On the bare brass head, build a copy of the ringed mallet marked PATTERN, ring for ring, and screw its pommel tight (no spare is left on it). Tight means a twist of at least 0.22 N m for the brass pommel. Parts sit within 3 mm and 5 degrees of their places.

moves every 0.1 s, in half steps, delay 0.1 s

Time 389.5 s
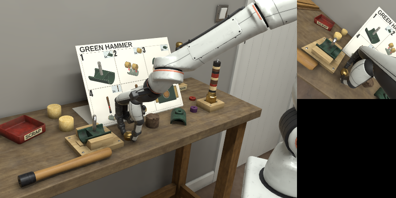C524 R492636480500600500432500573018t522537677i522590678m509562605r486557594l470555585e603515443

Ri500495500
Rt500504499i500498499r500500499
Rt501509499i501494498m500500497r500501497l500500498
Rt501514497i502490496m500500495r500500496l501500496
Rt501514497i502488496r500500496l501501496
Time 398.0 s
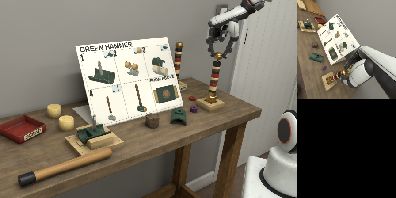C524 R575582556500600501405500531015t522539676i522586678m509563589r486561580l469560572e615515448

R501500498
R501500498
hold
R500500500
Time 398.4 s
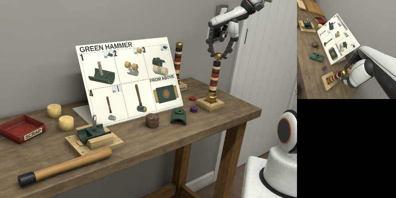C524 R575582556500600500405500531015t522539676i522586678m509563589r486561580l469560572e615515448

hold
hold
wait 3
R499500497
hold
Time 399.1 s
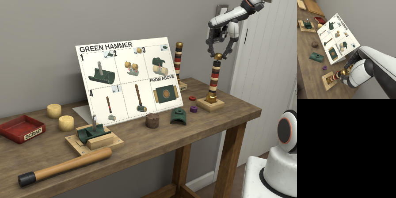C524 R575583556500600500405500531015t522539676i522586678m509563589r486561580l469560572e615515448

R499500497
R501500498
R500502500
R500502500
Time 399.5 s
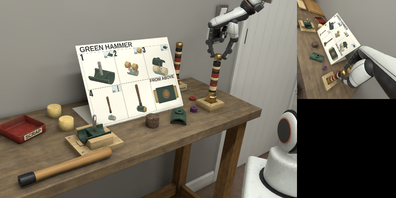C524 R575583556500600500405500531015t522539676i522586678m509563589r486561580l469560572e615515448

hold
R501500498
R501500498
R501502498
hold
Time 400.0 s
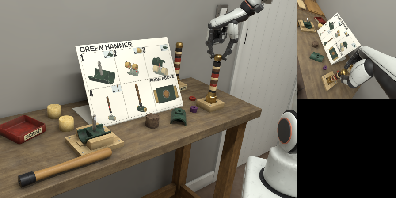C524 R575584556500600501405500531014t522539676i522586678m509563589r486561580l469560572e615515448

hold
Rt501504499i501496499m500500502r500499501l500500501
Rt500496500i500504500m500500503r500499503l500499502
Rt498495500i502504500m500499504r500499503l501499503
Rt491498500i508502500m500499504r500500503l501499503
Rt484503500i515497500m500500503r500500503
